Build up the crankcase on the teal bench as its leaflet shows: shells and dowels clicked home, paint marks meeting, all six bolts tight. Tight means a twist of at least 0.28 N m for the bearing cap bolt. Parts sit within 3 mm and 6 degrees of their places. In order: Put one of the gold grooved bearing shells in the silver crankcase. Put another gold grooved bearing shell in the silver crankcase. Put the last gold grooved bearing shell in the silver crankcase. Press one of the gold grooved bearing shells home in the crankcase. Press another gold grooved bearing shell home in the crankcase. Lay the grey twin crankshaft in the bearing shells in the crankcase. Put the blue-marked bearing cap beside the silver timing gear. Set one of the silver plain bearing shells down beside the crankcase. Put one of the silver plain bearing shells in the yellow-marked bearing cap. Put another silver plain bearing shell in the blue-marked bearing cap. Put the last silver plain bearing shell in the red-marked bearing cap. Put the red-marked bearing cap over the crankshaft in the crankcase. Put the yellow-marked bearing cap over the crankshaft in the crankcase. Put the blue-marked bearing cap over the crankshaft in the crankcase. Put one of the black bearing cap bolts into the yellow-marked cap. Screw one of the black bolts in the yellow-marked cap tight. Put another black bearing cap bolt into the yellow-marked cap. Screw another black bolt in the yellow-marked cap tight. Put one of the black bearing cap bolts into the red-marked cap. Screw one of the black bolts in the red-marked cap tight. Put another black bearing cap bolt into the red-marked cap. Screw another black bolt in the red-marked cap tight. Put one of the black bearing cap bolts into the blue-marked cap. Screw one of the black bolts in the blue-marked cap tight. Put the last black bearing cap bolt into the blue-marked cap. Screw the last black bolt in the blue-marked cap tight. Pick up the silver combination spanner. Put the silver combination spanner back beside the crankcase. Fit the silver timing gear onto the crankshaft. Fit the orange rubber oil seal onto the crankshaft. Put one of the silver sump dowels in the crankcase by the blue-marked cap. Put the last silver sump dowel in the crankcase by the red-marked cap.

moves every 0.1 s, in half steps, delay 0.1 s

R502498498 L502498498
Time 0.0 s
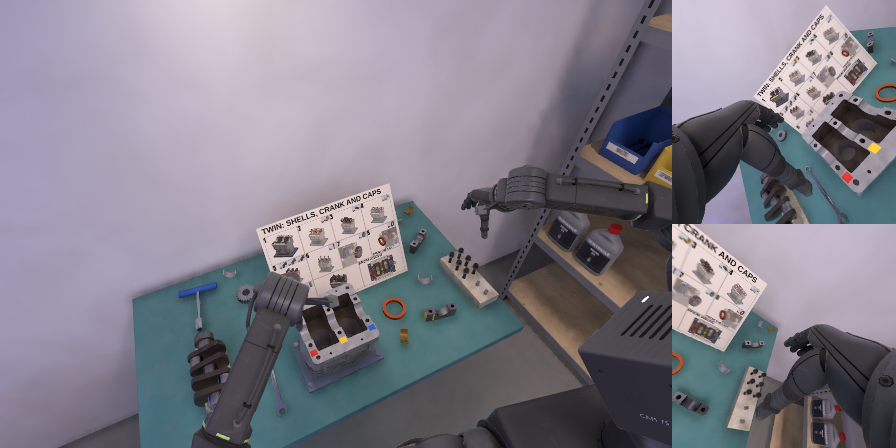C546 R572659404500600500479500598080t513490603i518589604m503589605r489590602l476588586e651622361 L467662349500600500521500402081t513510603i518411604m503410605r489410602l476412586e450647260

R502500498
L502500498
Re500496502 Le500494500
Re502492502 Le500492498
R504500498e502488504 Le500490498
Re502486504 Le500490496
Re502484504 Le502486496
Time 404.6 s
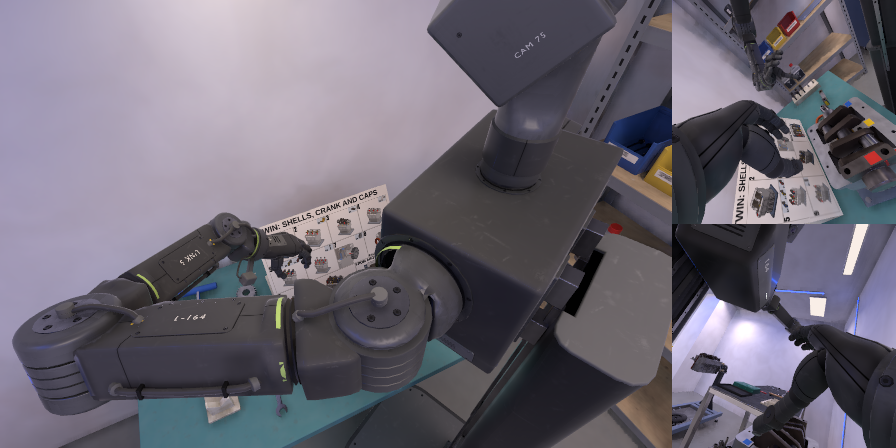C546 R529665380473540412461412472080t512478597i518600598m504601598r489601596l476598578e605624428 L465657370510599507414512451040t513487605i518435605m504434605r489434602l477432592e426588291

R532540483531478529500 L500470516504494496500
R532542483529476529500 L500470516
R532542485529476529500 L500470516504496496500
R530542487527476529500 L500472516502496496500
R530540489527474529500 L500470516502496496500
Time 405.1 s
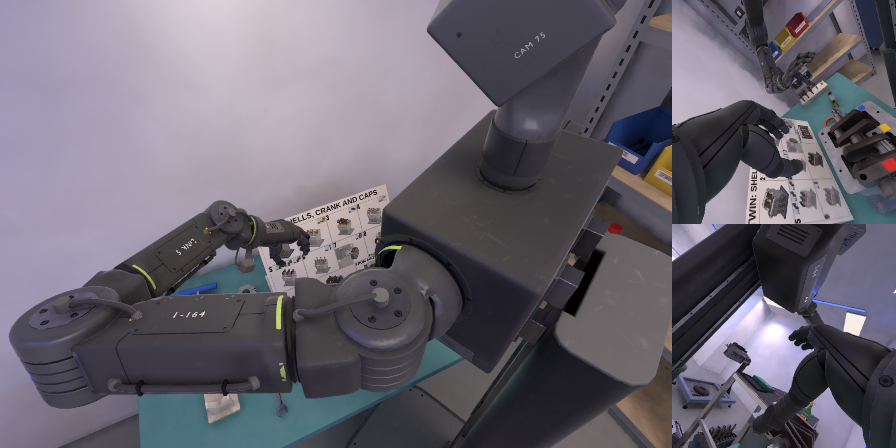C546 R535674377476553419485415449080t512478597i518600598m504601598r489601596l476598578e604625428 L465651374512599510416515449040t513487605i518435605m504434605r489434602l477432592e426586292

R530542491525474529500 L500470514504496496500
R530542491525472531500e482504507 L502470514504496496500
R528542491523472531500 L502470512504496496500
R528542493521470529500e474498515 L502468514504496496500
R528544495521470529500e470498515 L502468514504496496500
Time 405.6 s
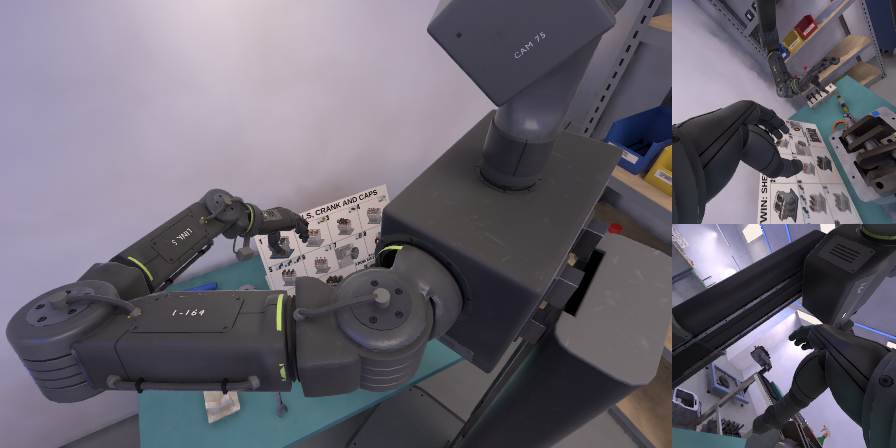C546 R541683376478562424514425435080t512478597i518600598m504601598r489601596l476598578e601626429 L465645377515598512418519446040t513487605i518435605m504434605r489434602l477432592e426584292

R528544497519468529500 L502470514502496496500
R526544499519468529500e468498515 L502470514502496496500
R526544499517468530500 L502470512502496496500
R524544501517466528500e464498517 L502468512504496496500
R524542501515466528500e462498515 L502468512504498494500
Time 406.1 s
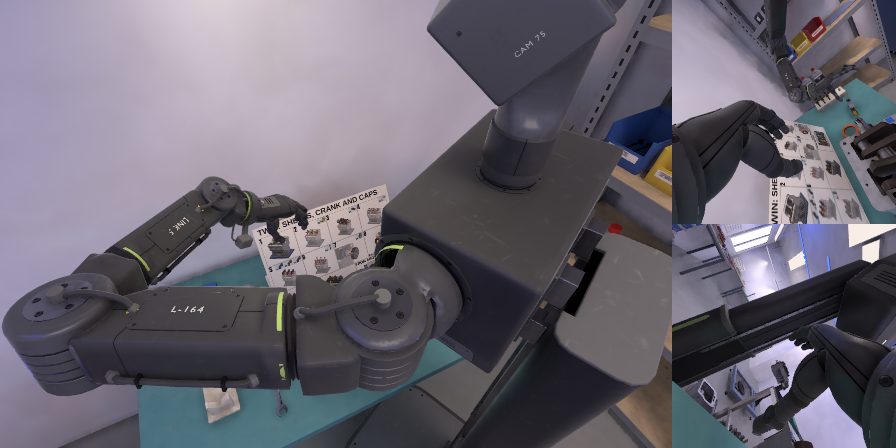C546 R547693375480567428544440432080t512478597i518600598m504601598r489601596l476598578e596626431 L465639381517598514420522445040t513487605i518435605m504434605r489434602l477432592e426583293

R522542505515464528500 L504468512504498494500
R522542507515464528500e460500513 L502470510504498496500
R522544507513464526500e460500513 L504470510504496496500
R522544509513462526500e456500513 L504468510502496496500
R520542509511462524500e454500509 L504468510502498496500
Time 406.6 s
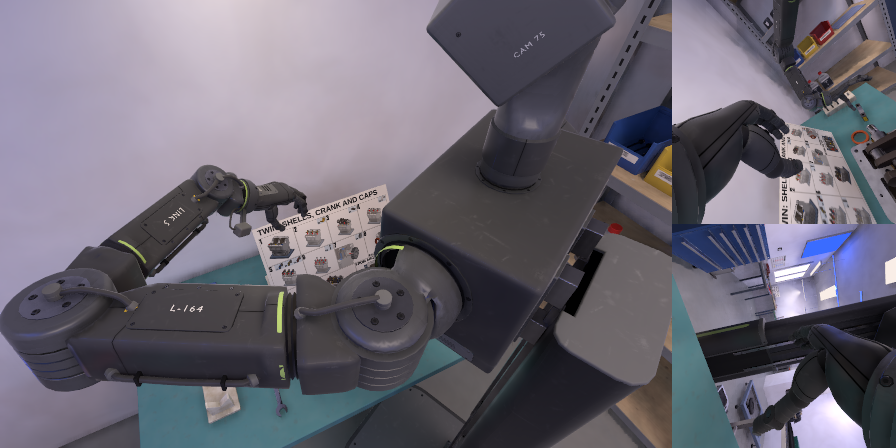C546 R551701376483570430567456440080t512478597i518600598m504601598r489601596l476598578e588626434 L466633383520597516421526444040t513487605i518435605m504434605r489434602l477432592e426581294

R518542513509460524500e454500507 L504466510502498494500
R518540513509460524500e452500507 L504466510504498494500
R518540515509458522500e452500507 L504468510
R517540518509458522500e450500505 L504468508504498496500
R517540518507458520500 L506466508504498496500
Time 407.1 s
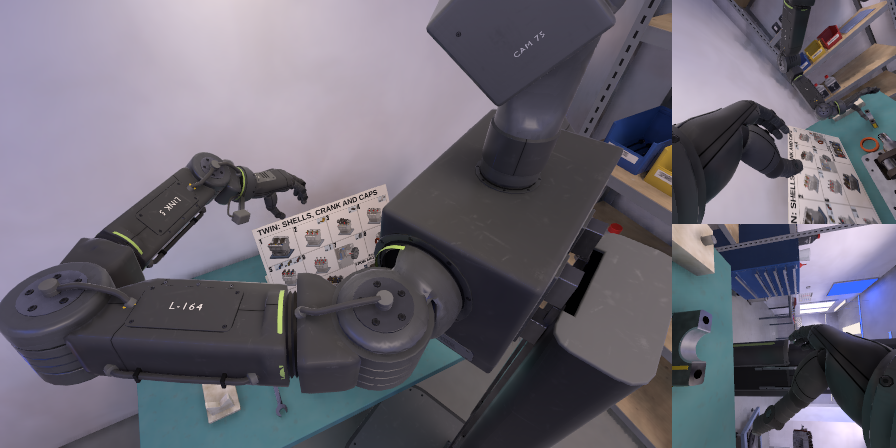C546 R555710379490572431588474460080t512478597i518600598m504601598r489601596l476598578e579626435 L466627386523596518424529443040t513487605i518435605m504434605r489434602l477432592e426580294

R515540520505458520500 L506466508504498494500
R515540520505458518500 L506468508
R513538522505456518500 L508468506502498494500
R513536524504456516500 L508466506502498494500
R511536524504456514500 L508468506504498496500
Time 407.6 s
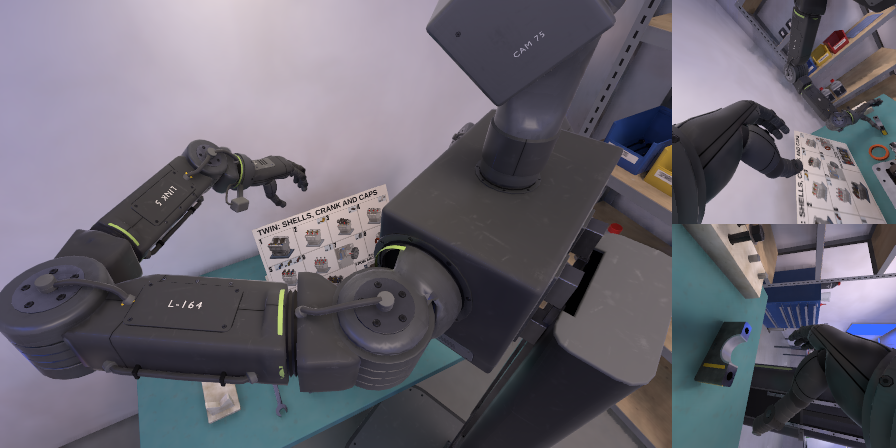C546 R559719384501573432599490491080t512478597i518600598m504601598r489601596l476598578e572628435 L467619388526594521425533442040t513487605i518435605m504434605r489434602l477432592e426578295

R509532522502460512500 L506470506504498496500
R507528520502464510500 L506474506
R506522516502472508500 L504478504502498496500
R504516512502478506500 L502484502
R504510506
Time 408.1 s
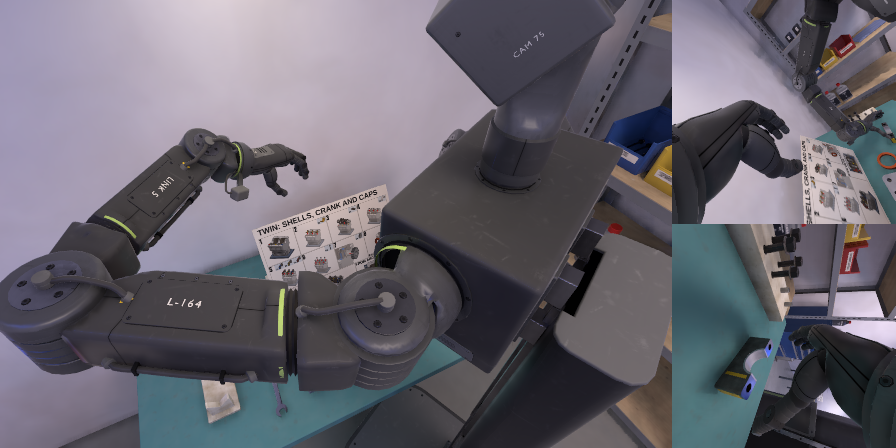C546 R561726389513575435598498518080t512478597i518600598m504601598r489601596l476598578e567631433 L468614390529593523427537442040t513487605i518435605m504434605r489434602l477432592e426576295

L502496500
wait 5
R500500498
hold
hold
hold
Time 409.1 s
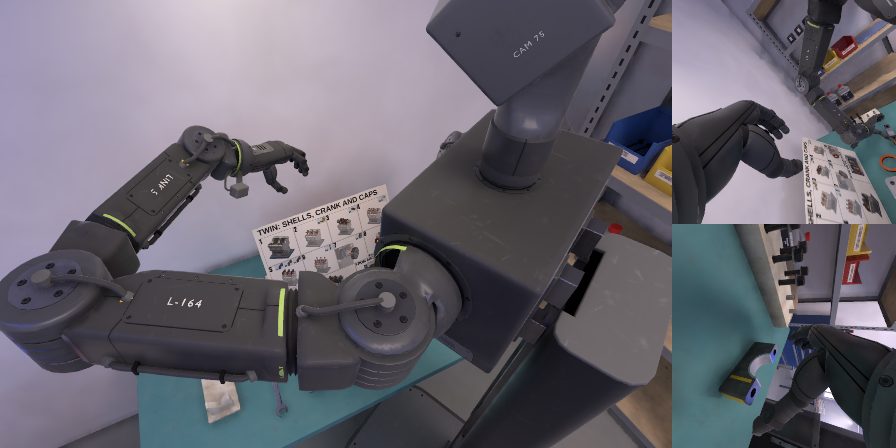C546 R561727389516575436597500524080t512478597i518600598m504601598r489601596l476598578e565631432 L468613390529593523428537442040t513487605i518435605m504434605r489434602l477432592e426576295

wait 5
R500504498t500498499i500502498m500502499r500502498l500502498
R500512496500498502500
R498522494
R498528492
R498534494
R498534496
